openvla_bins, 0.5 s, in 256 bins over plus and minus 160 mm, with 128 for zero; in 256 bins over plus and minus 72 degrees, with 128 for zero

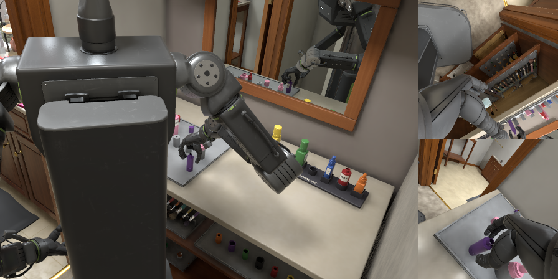R -67 66 1222, -8 83 56, -89 -31 34, 38, tips 12 14 104, 20 64 105, 5 64 105, -8 34 55, -18 33 50. L -390 253 1017, 54 -61 58, -15 -75 -65, 81, tips 13 10 103, 18 -89 104, 3 -90 105, -11 -90 102, -24 -88 86. Base. Camera 1621, 8 -83 -56

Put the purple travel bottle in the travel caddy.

128 128 128 128 128 128 73 128 134 128 128 121 128 128 121 128 128 128 128 128 128 128 128 128 128 128 128 128 255 128 128 128 128 128 128 128 128 128 128 128 128 128 128 128 128 128 128
